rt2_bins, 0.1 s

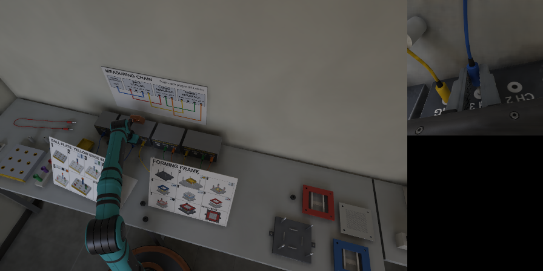R 767 66 54, 18 -5 -98, 29 96 0, 14. Base. Camera -17 -307 1268, 57 -3 -82, -3 -100 1

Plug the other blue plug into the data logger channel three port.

0 130 127 128 128 128 128 255 128 128 128
